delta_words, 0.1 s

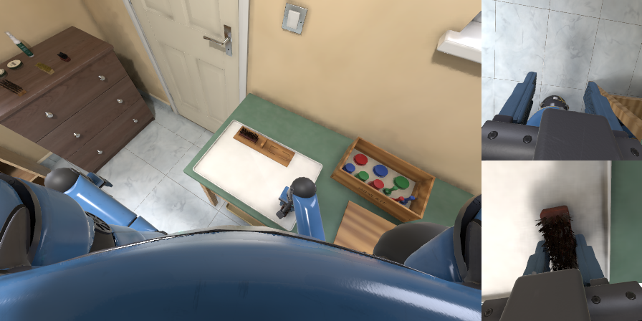R 200 794 192, 0 100 0, 84 0 -55, 37. L -550 700 223, -25 95 17, 57 0 82, 66. Base. Camera 817, 0 89 46, 100 0 0

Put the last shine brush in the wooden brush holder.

R up 4 away 2 cw 1 close 36 L right 0 B500500500
